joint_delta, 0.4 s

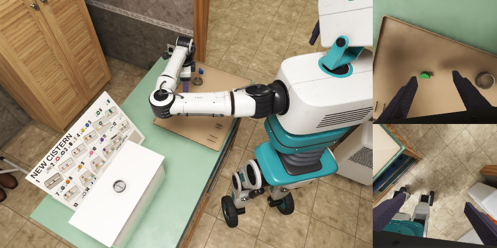R joints 122 48 -84 115 123 -107 73, 335 -191 1179, 0 0 -100, 0 -100 0, 128. L joints 65 77 -65 108 -94 92 109, 399 407 943, -1 -1 -100, 98 -19 -1, 75. Torso joints 398. Base. Camera -397 571 1849, 54 -11 -83, -21 -98 0

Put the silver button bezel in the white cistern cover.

R500500500498501499499500 L544317448358442505577500 T499 B500500500
